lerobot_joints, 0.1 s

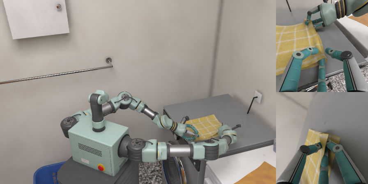R joints 93 67 -114 63 -18 31 -87, 670 -522 873, 83 33 -44, -41 -17 -90, 0, tips 0 -4 146, 10 0 149, 5 8 145. L joints 101 -23 -119 71 33 -24 -134, 512 -390 887, 41 -79 -45, -63 -61 48, 23, tips 0 19 147, 17 -10 146, -17 -10 146. Torso joints 241. Camera -933 -770 2064, 76 42 -50, 47 -88 -2
{"right_j1.pos": 93.2, "right_j2.pos": 67.0, "right_j3.pos": -114.2, "right_j4.pos": 63.4, "right_j5.pos": -18.3, "right_j6.pos": 30.6, "right_j7.pos": -87.3, "right_grip.pos": 0, "right_thumb_x.pos": 0.0, "right_thumb_y.pos": -4.4, "right_thumb_z.pos": 146.2, "right_index_x.pos": 10.3, "right_index_y.pos": -0.3, "right_index_z.pos": 149.4, "right_middle_x.pos": 5.4, "right_middle_y.pos": 7.8, "right_middle_z.pos": 145.3, "left_j1.pos": 101.1, "left_j2.pos": -23.2, "left_j3.pos": -119.5, "left_j4.pos": 70.7, "left_j5.pos": 32.5, "left_j6.pos": -23.9, "left_j7.pos": -134.2, "left_grip.pos": 16, "left_thumb_x.pos": 0.0, "left_thumb_y.pos": 19.1, "left_thumb_z.pos": 146.7, "left_index_x.pos": 17.1, "left_index_y.pos": -10.2, "left_index_z.pos": 146.4, "left_middle_x.pos": -16.6, "left_middle_y.pos": -10.0, "left_middle_z.pos": 146.4, "t1.pos": 241.2}

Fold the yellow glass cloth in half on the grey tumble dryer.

{"right_j1.pos": 93.2, "right_j2.pos": 67.0, "right_j3.pos": -114.2, "right_j4.pos": 63.4, "right_j5.pos": -18.3, "right_j6.pos": 30.6, "right_j7.pos": -87.4, "right_grip.pos": 30, "right_thumb_x.pos": 0.0, "right_thumb_y.pos": 20.7, "right_thumb_z.pos": 128.8, "right_index_x.pos": -28.2, "right_index_y.pos": -16.4, "right_index_z.pos": 117.4, "right_middle_x.pos": 29.4, "right_middle_y.pos": -16.6, "right_middle_z.pos": 117.5, "left_j1.pos": 101.0, "left_j2.pos": -23.3, "left_j3.pos": -119.4, "left_j4.pos": 70.9, "left_j5.pos": 32.6, "left_j6.pos": -24.3, "left_j7.pos": -134.0, "left_grip.pos": 16, "left_thumb_x.pos": 0.0, "left_thumb_y.pos": 19.1, "left_thumb_z.pos": 147.0, "left_index_x.pos": 17.0, "left_index_y.pos": -10.0, "left_index_z.pos": 146.5, "left_middle_x.pos": -16.7, "left_middle_y.pos": -9.9, "left_middle_z.pos": 146.4, "t1.pos": 241.2}
